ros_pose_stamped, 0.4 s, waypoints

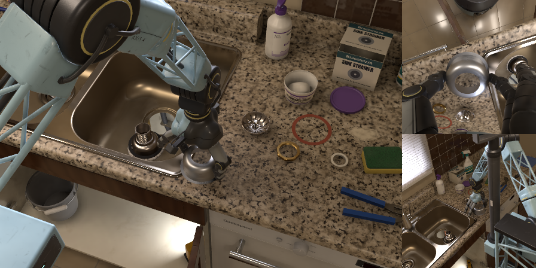R 288 605 992, 0 0 -100, -93 37 0, 90, tips 0 -61 176, 30 107 170, 0 52 178, -30 106 171. Camera 588 -57 2028, -25 56 -79, 93 36 -4
pose: {position: {x: 0.2876, y: 0.6050, z: 0.9915}, orientation: {x: 0.563, y: -0.826, z: 0.000, w: 0.002}}
gripper: {position: 0.0896}
thumb: {thumb_x: 0.0000, thumb_y: -0.0608, thumb_z: 0.1756}
index: {index_x: 0.0303, index_y: 0.1068, index_z: 0.1704}
middle: {middle_x: 0.0000, middle_y: 0.0521, middle_z: 0.1781}
ring: {ring_x: -0.0303, ring_y: 0.1057, ring_z: 0.1706}

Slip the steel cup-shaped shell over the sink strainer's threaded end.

pose: {position: {x: 0.1506, y: 0.6809, z: 0.9920}, orientation: {x: 0.493, y: -0.870, z: 0.002, w: 0.002}}
gripper: {position: 0.0747}
thumb: {thumb_x: 0.0000, thumb_y: -0.0560, thumb_z: 0.1759}
index: {index_x: 0.0303, index_y: 0.1064, index_z: 0.1706}
middle: {middle_x: 0.0000, middle_y: 0.0457, middle_z: 0.1778}
ring: {ring_x: -0.0303, ring_y: 0.1053, ring_z: 0.1708}
